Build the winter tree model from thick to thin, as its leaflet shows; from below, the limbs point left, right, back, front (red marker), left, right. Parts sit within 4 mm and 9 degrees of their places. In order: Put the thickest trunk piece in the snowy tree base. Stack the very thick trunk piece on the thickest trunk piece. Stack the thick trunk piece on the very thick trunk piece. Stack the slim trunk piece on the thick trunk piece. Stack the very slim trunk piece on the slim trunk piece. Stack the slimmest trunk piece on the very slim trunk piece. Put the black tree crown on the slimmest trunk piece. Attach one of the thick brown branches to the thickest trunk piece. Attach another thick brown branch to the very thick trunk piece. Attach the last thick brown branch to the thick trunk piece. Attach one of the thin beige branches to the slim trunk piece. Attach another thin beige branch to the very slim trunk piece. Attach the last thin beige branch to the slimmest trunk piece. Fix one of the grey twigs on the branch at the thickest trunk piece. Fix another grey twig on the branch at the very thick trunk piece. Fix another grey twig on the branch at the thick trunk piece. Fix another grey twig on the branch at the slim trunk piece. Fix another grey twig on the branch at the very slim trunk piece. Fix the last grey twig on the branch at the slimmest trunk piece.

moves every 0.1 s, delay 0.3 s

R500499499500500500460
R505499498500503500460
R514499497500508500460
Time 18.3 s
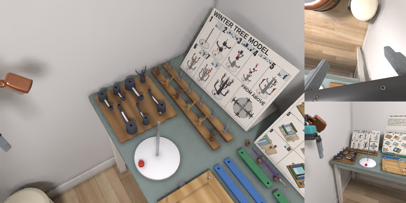C554 R386672341500600500417500555110

R528499496499516500460
R544500496498525500472
R558502496498533500500
R568503495498538501500
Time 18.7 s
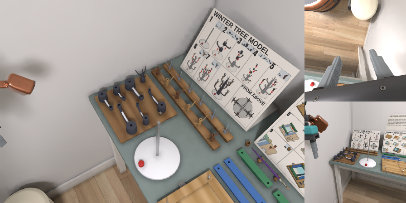C554 R389672341500600500419500559045

R573504494498541501500
R574504492497543501500
R574503493497543501500
R574501494497543501500
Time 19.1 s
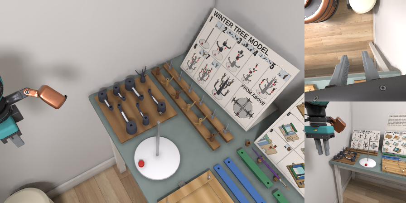C554 R407673340498600498446501584027

R573499494498542501500
R570497494498540501500
R559497494498534501500
R546498495498526501500
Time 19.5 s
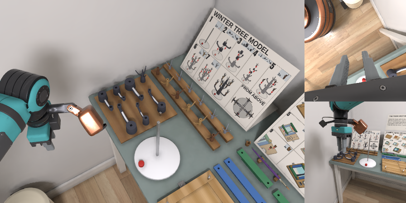C554 R430674338494600496491503600027

R529499496499516500500
hold
R506499499500503499500
hold
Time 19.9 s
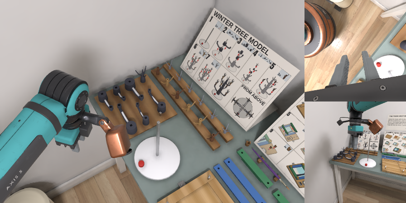C554 R449674336491600497527505596027

hold
hold
hold
hold
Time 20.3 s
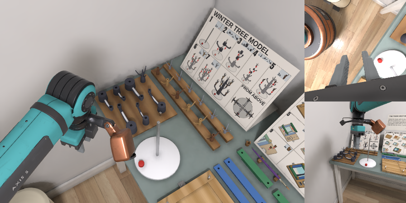C554 R452674336492600497532505595027

R499498498
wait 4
B502498504
B509492513
B518485526
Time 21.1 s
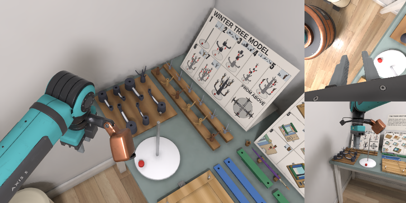C554 R451674336492600497532505595027

B528477539
B536471550
B542466560
B547463567
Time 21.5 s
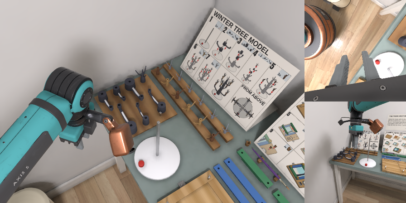C554 R450674340492600497528505596027

B551460572
B553459574
B552460573
B550461570
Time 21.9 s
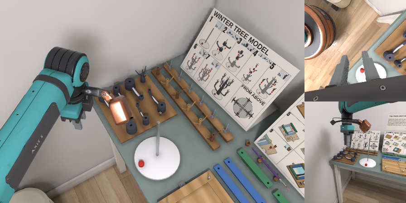C554 R445674357493600495511505599027

R499498498 B546464565
B540468558
B533474547
B524480535
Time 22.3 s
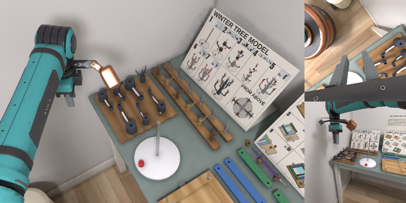C554 R435674377494600494490505599027

B515487523
B506494510
hold
hold
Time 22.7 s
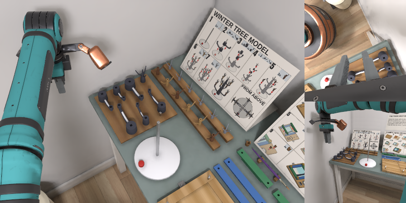C554 R425674389495600493475506597027

hold
hold
R506502502500504500500
R514506505500509501500
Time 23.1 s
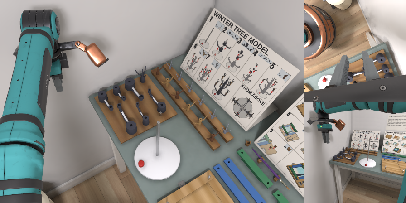C554 R424673390495600493474505596027

R527513512500517502500
R539519517499524502500
R549525522499530503500
R556529526499534503500
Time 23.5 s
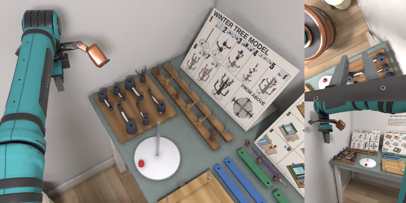C554 R425674391494600493477505597027

R558530528499536503500
R558531530499537502500
R555530530500536502500
R553530530500536502500
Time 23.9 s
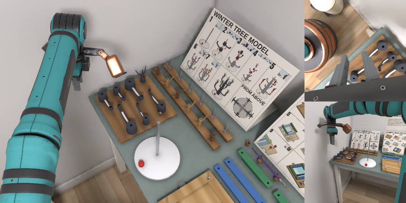C554 R439682397489599495507506600027

R552529531500535501500
R551528532499535501500
R549527532499534501500
R546526530499531501500
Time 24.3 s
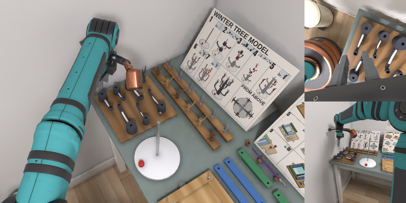C554 R458692407485599499546508588027

R537521524500525501500
R526516517500518501500
R515508510500511500500
hold
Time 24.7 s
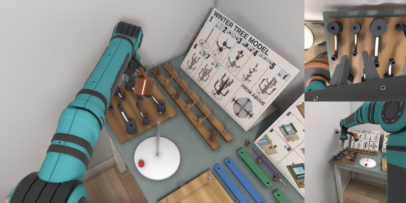C554 R474701418483599504576510564027

hold
hold
hold
R499499499
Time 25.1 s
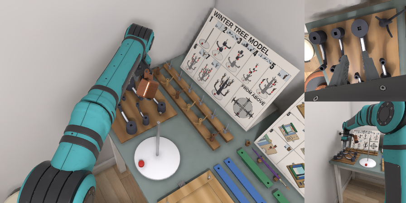C554 R481706422483598506585511551027

hold
R498499499
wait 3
R500508501
R501518503
R502530506
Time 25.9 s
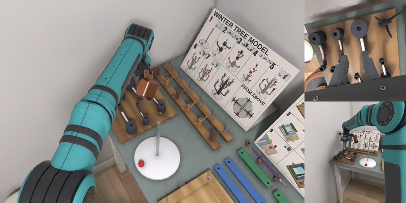C554 R481706422484598506585511551027

R503536507
R504541506
R504541505
R502537503
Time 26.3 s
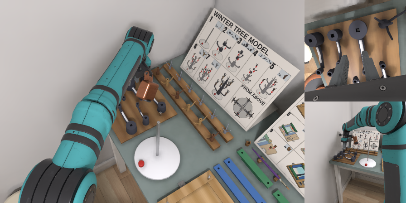C554 R481711423484598506585511551027

R501531501
R499520500
hold
R499502499
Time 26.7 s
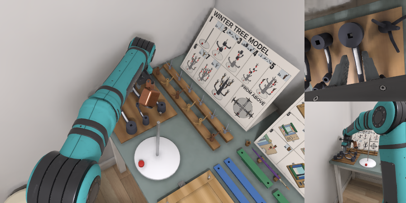C554 R482724426484598506585511551027

R500499499500500500473
hold
hold
hold
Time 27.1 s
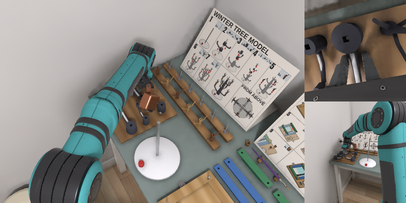C554 R482730426484598506585511551027

hold
hold
R499490498
R499481498
R499471497
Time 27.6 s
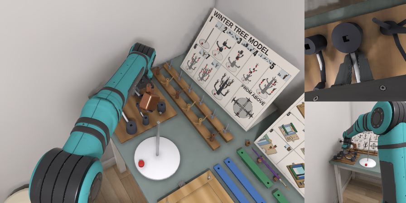C554 R482730426484598506585511551014

R500468496501497500500
R503468492500489500500
R507469488500478500500
R511469482500467500500
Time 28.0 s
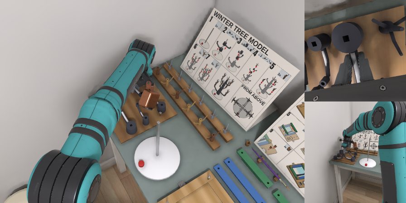C554 R482724425484598506585511551014

R514467477500458500500
R515464472500452500500
R516462469499450500500
R516461469499449500500
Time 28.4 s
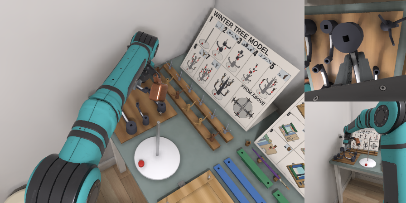C554 R485714421483598502569511571014

R516461470499449500500
R516462470499448499500
R516463470500448499500
R516464469500448499500
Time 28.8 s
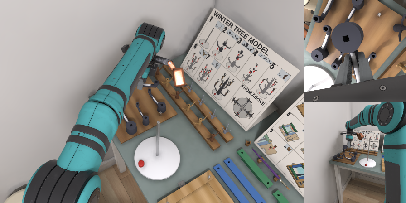C554 R490702412484598492521511597014

R516464469500449500500
R516465469500449500500
R515466468500449500500
R515467467500448500500
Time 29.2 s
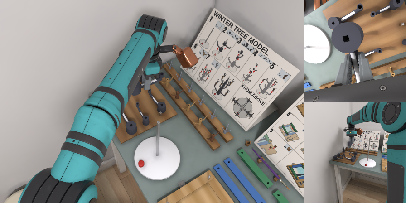C554 R496691403492598484463512592014

R515467465500448499500
R515467462500449499500
R514467460500449500500
R512469459499449500500
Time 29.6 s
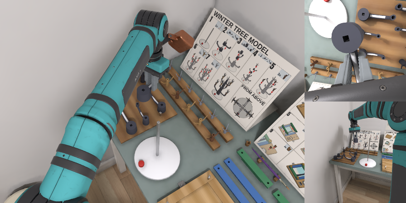C554 R501680392502598483418511557014

R509472458499450501500
R507477459499454500500
R505481462499460501500
R503486468499469501500
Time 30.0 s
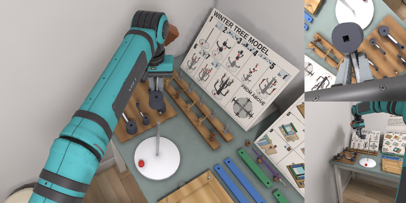C554 R505671380511598487401512503014

R501490476499478501500
R500493484500487500500
hold
hold
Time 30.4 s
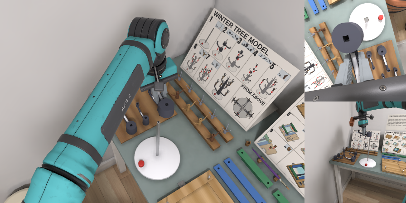C554 R507665368515599492409511460014

R499498498500499500500
hold
hold
hold
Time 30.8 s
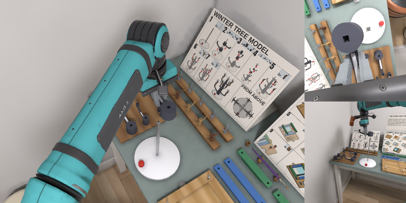C554 R507664366516599493412511453014

R492498494500501500500
R484499489500502500500
R480502486500503500500
R480507487
R486509491
R492509495500501500500
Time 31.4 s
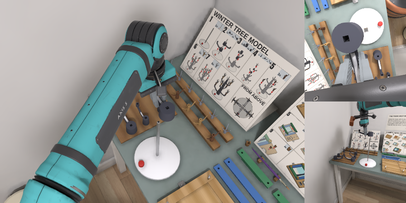C554 R505664365516599493412510453014

R496509498
R499508499
hold
R499503500
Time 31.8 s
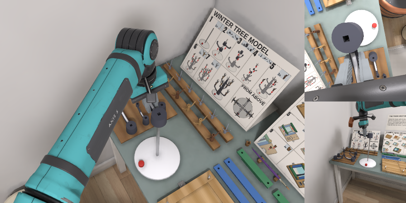C554 R500667361515599492411510455014

hold
hold
hold
R499508499
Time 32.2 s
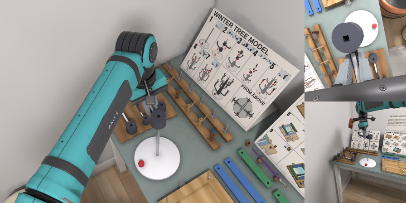C554 R500669361516598492411510455014

R499519499
R500536499
R501549500
R501560500
R500566500
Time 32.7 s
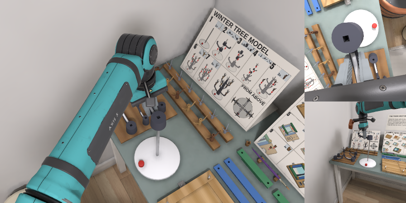C554 R500671361516598492411511455014

R499568501
R499568501
R499569500
R500568498
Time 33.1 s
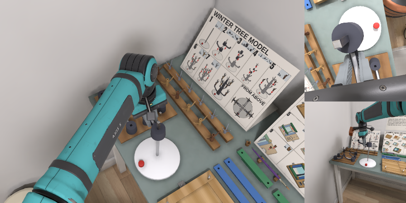C554 R501689361515598492411510456014

R500559498
R500546499
R500530500
R500518500
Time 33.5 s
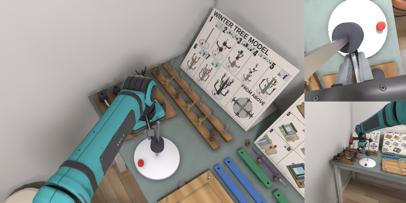C554 R500712361515598492411510456014

hold
hold
hold
R500499500
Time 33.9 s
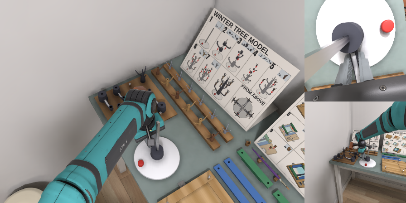C554 R500724361515598492411510456014

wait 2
R500498500500498500500
R499498499500496500500
hold
R500498499500498500514
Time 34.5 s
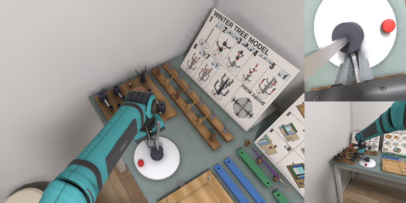C554 R500725361515598492411510456014

R500498500500499500500
hold
hold
R499497499
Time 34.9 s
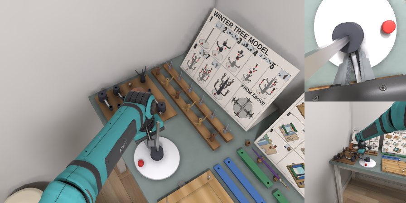C554 R500725361516598493412510454027

R497489499
R495480500
R492471504501500499500
R489467510
R483467519501499497500
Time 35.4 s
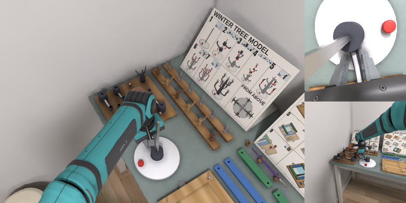C554 R500725362516598492412510453028

R476471529502498496503
R468481537
R462494542501498499495
R458509546500498502500
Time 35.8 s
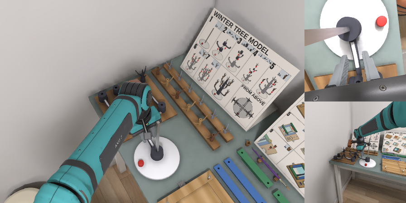C554 R497715364517598493413512453028

R457519547499498503500
R464521541499498503500
R473517530499498503500
R485510517
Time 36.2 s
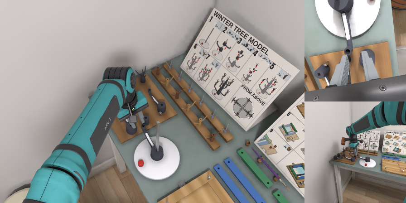C554 R486712378519598495414514451026

hold
R497501502500500501500
R499500500
hold
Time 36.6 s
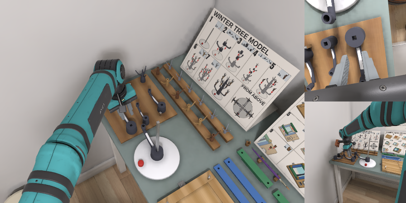C554 R476718389517598494415511449026

hold
hold
hold
R501499499
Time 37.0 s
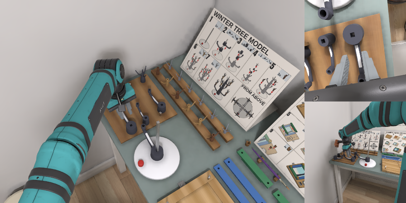C554 R476718390516599493415510449026

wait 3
R500505499
R500512498
R499520498
R499525498
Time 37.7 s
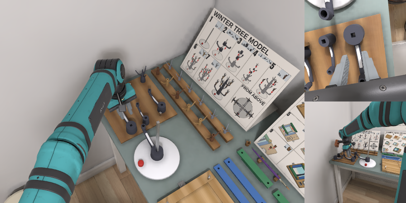C554 R476718390516599493415510449026

R499524498
R499519498
R499511499
hold
